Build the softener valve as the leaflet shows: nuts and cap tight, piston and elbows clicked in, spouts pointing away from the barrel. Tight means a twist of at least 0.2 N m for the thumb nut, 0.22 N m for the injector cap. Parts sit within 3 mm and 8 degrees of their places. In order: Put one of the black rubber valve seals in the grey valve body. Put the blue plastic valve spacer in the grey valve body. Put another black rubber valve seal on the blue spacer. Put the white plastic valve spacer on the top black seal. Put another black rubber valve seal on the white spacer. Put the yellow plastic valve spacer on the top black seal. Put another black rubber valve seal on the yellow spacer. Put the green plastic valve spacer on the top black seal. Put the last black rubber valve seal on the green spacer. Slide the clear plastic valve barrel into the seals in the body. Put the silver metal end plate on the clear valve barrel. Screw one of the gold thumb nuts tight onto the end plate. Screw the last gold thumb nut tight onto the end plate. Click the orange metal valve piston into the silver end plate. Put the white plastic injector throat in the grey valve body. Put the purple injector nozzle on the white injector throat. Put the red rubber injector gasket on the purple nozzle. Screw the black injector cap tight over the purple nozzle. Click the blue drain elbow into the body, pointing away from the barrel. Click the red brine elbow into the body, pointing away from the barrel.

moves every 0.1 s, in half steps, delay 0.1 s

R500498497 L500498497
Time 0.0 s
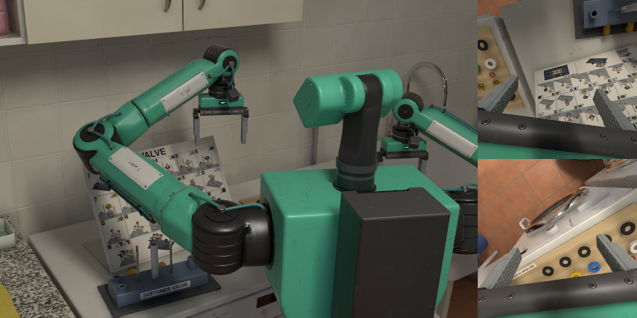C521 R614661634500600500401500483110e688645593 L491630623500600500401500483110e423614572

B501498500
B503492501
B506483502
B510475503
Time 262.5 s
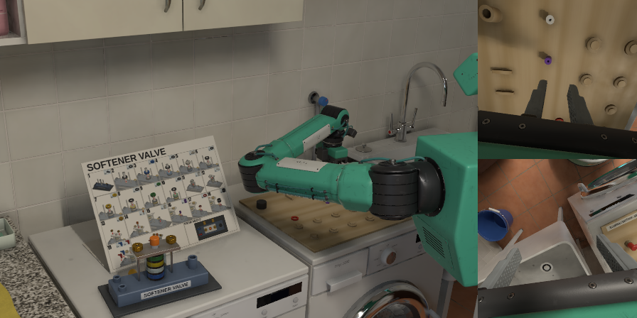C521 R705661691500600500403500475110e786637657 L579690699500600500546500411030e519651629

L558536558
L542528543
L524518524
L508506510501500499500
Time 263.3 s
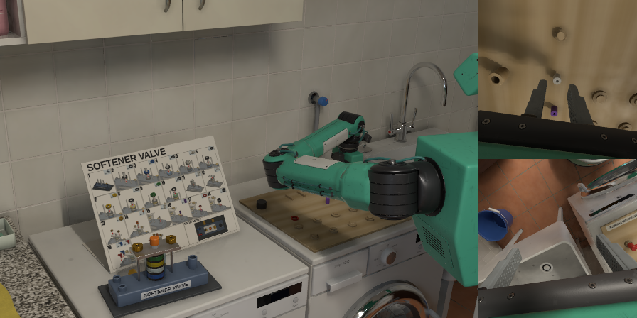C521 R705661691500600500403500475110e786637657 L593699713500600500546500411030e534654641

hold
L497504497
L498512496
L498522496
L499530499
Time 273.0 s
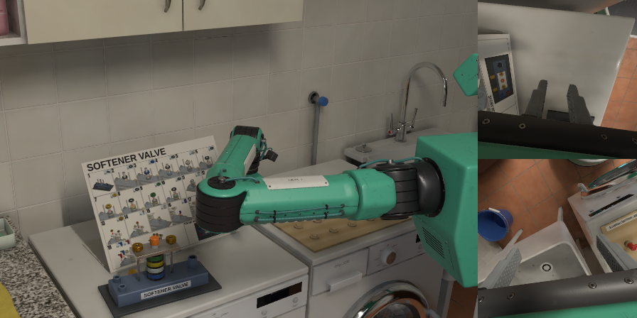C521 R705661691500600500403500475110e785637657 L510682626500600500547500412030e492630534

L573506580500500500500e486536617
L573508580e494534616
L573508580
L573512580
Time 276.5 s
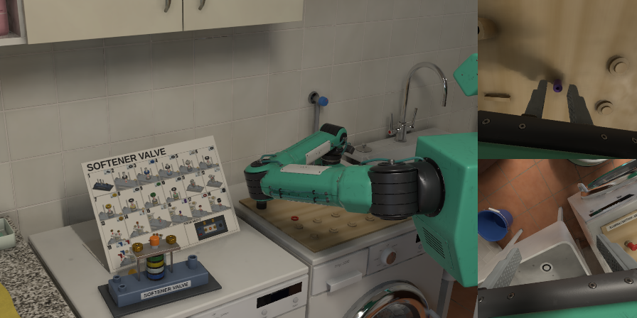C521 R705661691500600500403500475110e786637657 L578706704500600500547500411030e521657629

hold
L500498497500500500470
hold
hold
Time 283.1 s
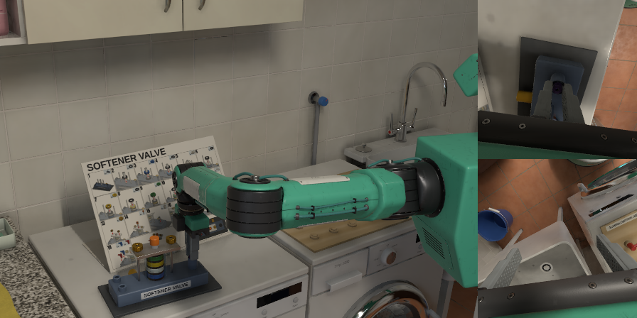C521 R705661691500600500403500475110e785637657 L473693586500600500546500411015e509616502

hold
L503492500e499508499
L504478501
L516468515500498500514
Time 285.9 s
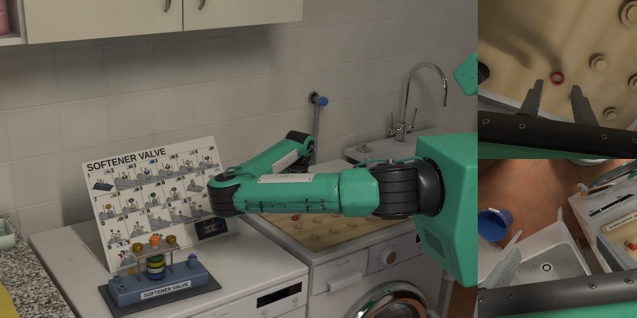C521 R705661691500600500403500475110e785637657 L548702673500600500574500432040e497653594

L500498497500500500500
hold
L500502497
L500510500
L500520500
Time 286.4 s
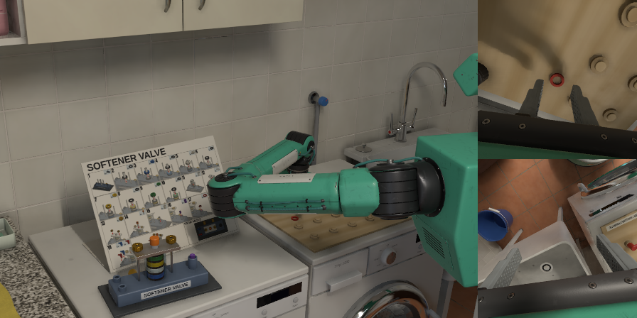C521 R705661691500600500403500475110e785637657 L548703673500600500574500433040e497653595

L501528499
L500528497
L500520497
L500510497
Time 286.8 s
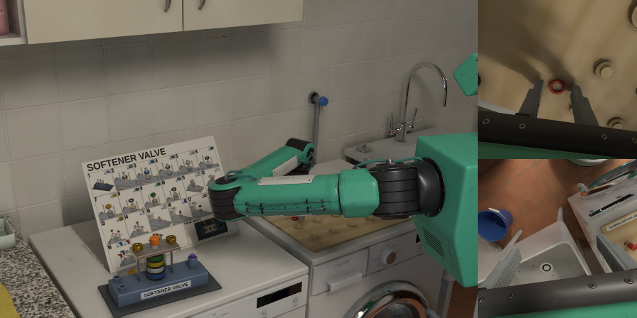C521 R705661691500600500403500475110e785637657 L548709674500600500574500433040e498655594

hold
hold
L500498500500500500471
hold
hold
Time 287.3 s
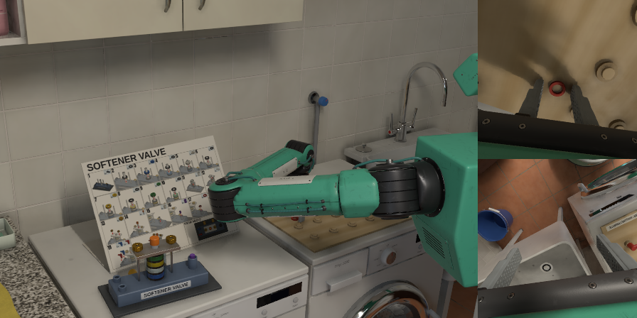C521 R705661691500600500403500475110e785637657 L548710673500600500574500433040e498656594

hold
L500496497
L498484496
L495470493
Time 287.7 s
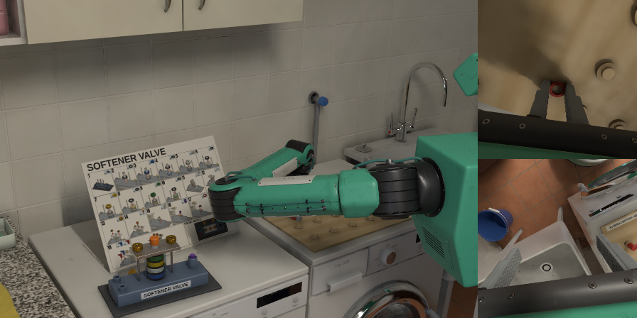C521 R705661691500600500403500475110e785637657 L548710674500600500574500433022e498656594

L480454474500504500500
L464442451500508500500
L449444434500508500500
L439454425500508500500
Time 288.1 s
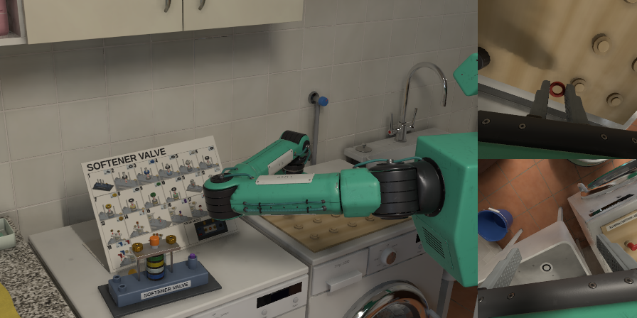C521 R705661691500600500403500475110e785637657 L544701668500600500572500430022e495651588

L434462421500510500500
L435470419499510499500
L435474419499508499500
L434476418500508500500
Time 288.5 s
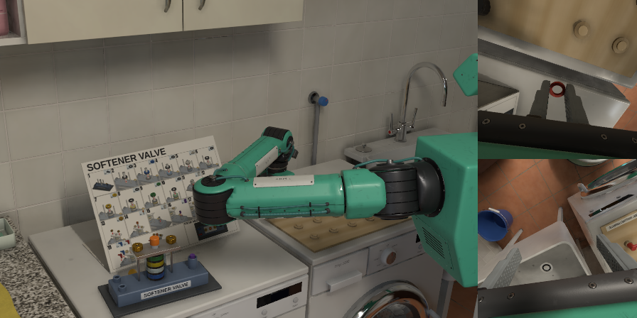C521 R705661691500600500403500475110e785637657 L528691650500600500566500425022e490643567

L432480417499508501500
L432482417499508501500
L434486418500510500500
L432486417500510500500
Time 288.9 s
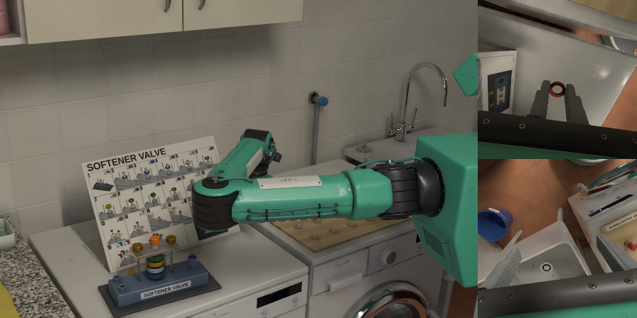C521 R705661691500600500403500475110e785637657 L513687632500600500561500421022e490634543

L432488417500508500500
L434492418500508500500e532466415
L432494417499508501500e535470421
L431496418499508501500e535470432
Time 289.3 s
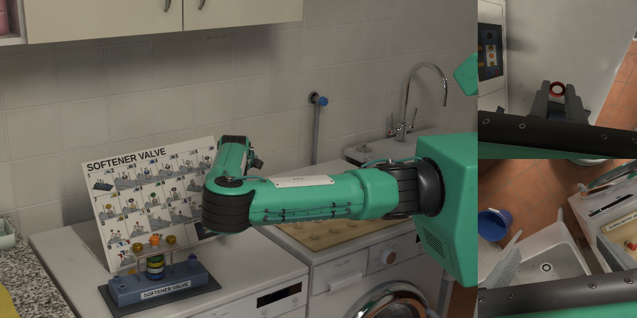C521 R705661691500600500403500475110e785637657 L497685614500600500555500417022e496625522

L431498418500508500500e537474436
L434500418500510500500e537476442
L437506421500510500500e533482452
L441508428499508501500
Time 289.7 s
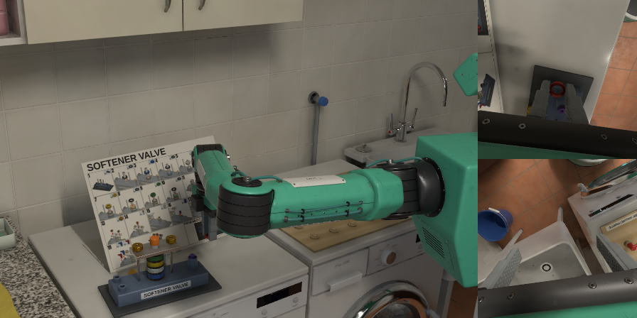C521 R705661691500600500403500475110e785637657 L484685598500600500550500414022e505619507

L455508448
L472506466501502501500
L488504484
hold
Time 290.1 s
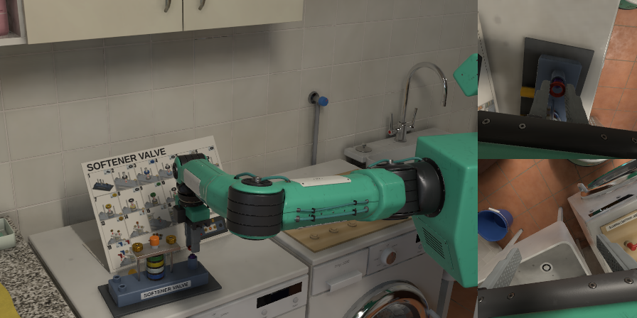C521 R705661691500600500403500475110e785637657 L473688586500600500547500412022e510616501

hold
hold
L504502498
L506506500
L503508500
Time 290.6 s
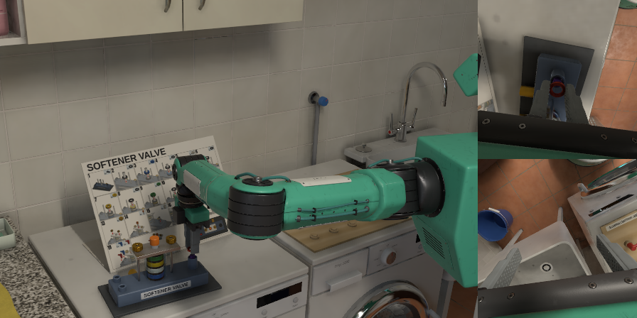C521 R705661691500600500403500475110e785637657 L473688586500600500547500412022e510616501

L501508499
L501508499
L501508499
L501510499
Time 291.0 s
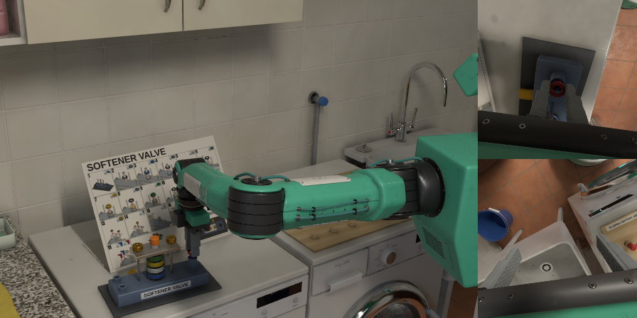C521 R705661691500600500403500475110e785637657 L474691586500600500547500412022e510616501

L501510499
L501508499
L501506499
hold
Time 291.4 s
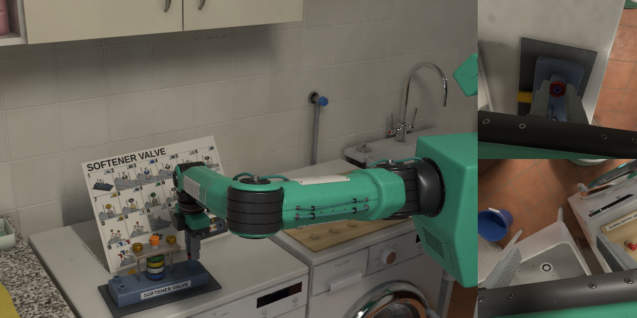C521 R705661691500600500403500475110e785637657 L474693586500600500547500412022e509616501

L503500497
hold
hold
L501498499
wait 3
L501498499500500500514
hold
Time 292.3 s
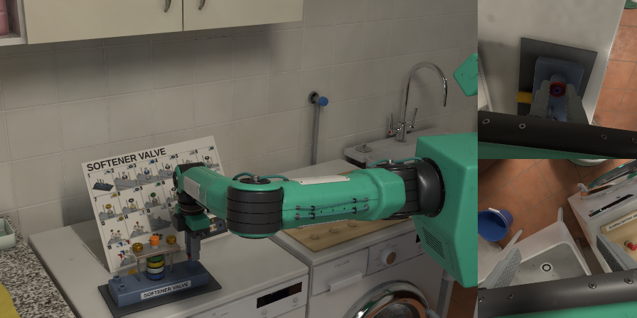C521 R705661691500600500403500475110e785637657 L474693586500600500547500412022e509616501

hold
hold
L504494498
L507484498500498500500
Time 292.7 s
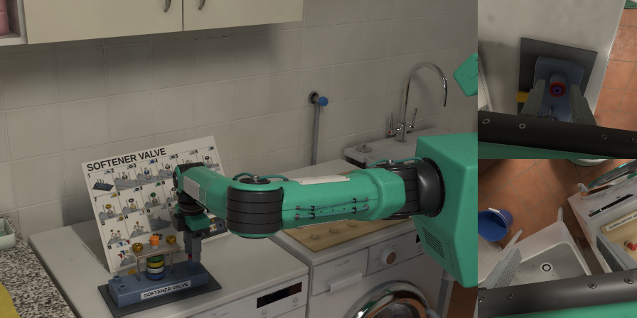C521 R705661691500600500403500475110e785637657 L474693586500600500547500412036e509616502

L519472506500494500514
L544462523500484500500
L563460541500474500500
L568464559500468500500
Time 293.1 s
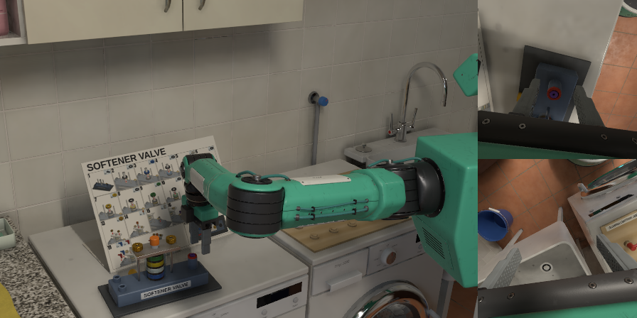C521 R705661691500600500403500475110e785637657 L480687590500600500554500416050e510615501

L566470573499468499500e463526547
L560478582499468499500
L555484585500468500500
L554488587500468500500
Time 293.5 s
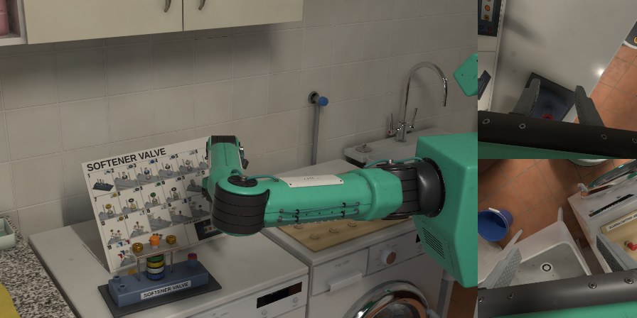C521 R705661691500600500403500475110e785637657 L494681606500600500573500432050e502620511

L552488588501466499500
L549492591501466499500
L547496591500468500500
L544500594500468500500
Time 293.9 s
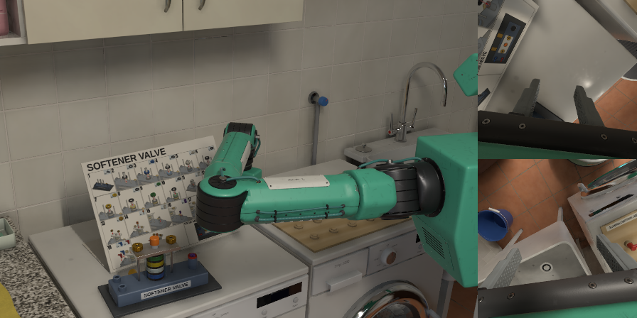C521 R705661691500600500403500475110e785637657 L505680626500600500588500452050e493628530

L541502594500468500500
L540506593500468500500
L538508595501466501500e498536615
L536512597501466501500e505532613
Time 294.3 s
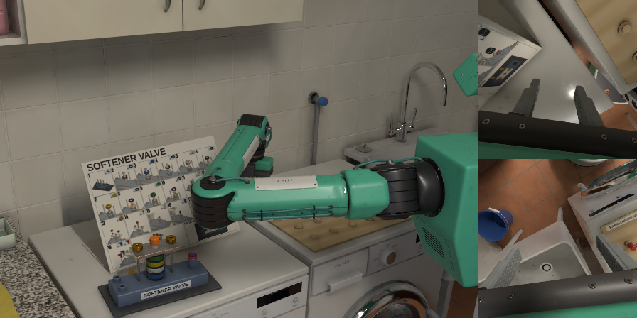C521 R705661691500600500403500475110e785637657 L512681645500600499596499472050e489639555

L531516596501468501500e510528604
L528522596500468500500
L524526595501468499500
L521532592503468500500
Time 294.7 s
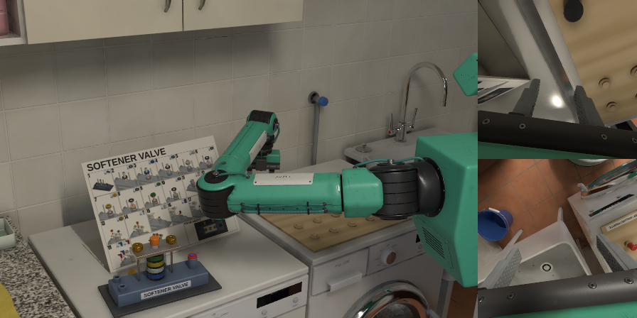C521 R705661691500600500403500475110e785637657 L520685669500600499600500500050e491645579

L515538590501468501500
L510544585501470501500
L503542568501474501500
L498532544501482501500
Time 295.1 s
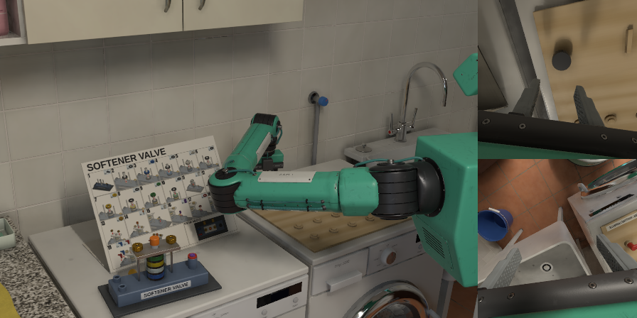C521 R705661691500600500403500475110e785637657 L524694689500600499597500523050e498651597

L497520524501490501500
hold
L499502499
L499500499501500499500
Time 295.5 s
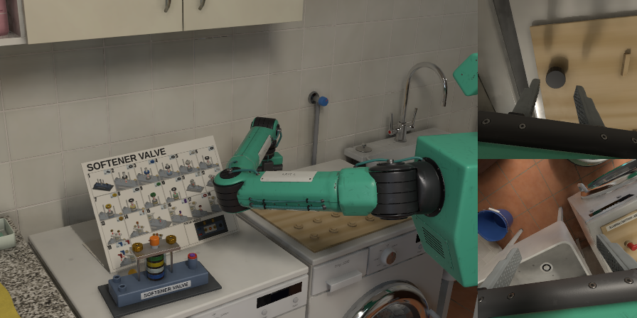C521 R705661691500600500403500475110e786637657 L523698693500600500595501530050e501653603

hold
L500498497
hold
hold
L498498496
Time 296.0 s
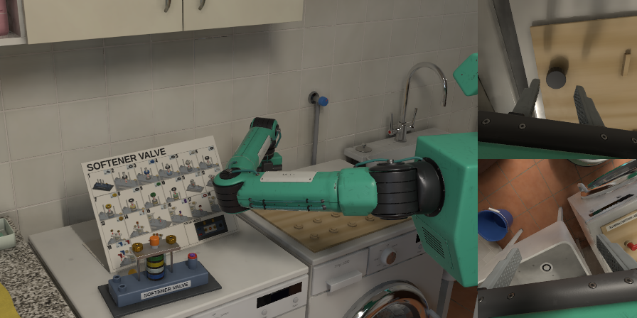C521 R705661691500600500403500475110e786637657 L523698693500600500595500530050e501653603

hold
hold
hold
L500508497
L497520497
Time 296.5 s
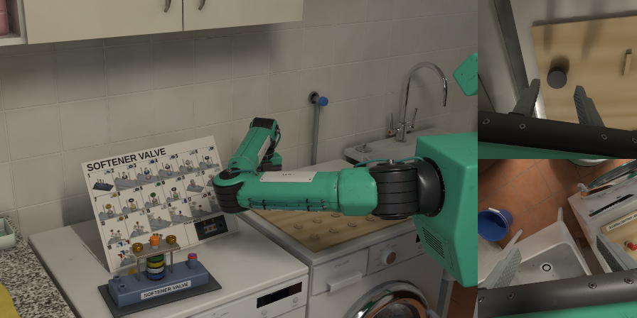C521 R705661691500600500403500475110e786637657 L523698693500600500595500530050e501653602

L497532497
L499538499
L501532499
L501518499
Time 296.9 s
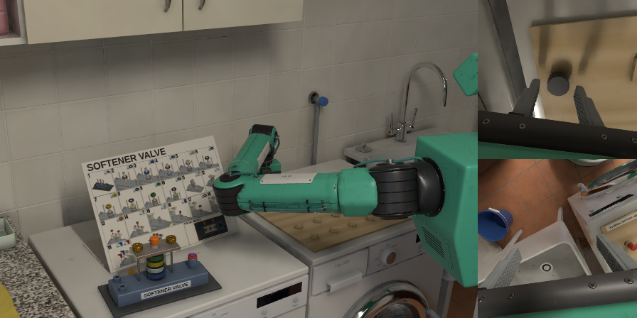C521 R705661691500600500403500475110e786637657 L522705693500600500595500530050e501656602

L501506499
hold
hold
L500498497500500500471
